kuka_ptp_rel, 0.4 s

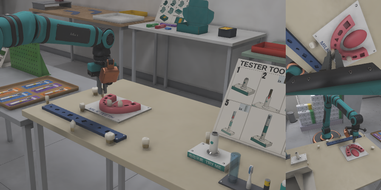R joints -24 16 88 0 76 119, 747 305 890, 0 0 -100, 100 -9 0, 12. Camera 93 -993 1404, 52 78 -34, 84 -54 2

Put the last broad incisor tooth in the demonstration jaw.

PTP_REL {A1 0.64, A2 0.13, A3 1.30, A4 0.21, A5 -1.21, A6 -3.02}
GRIP(9.1)
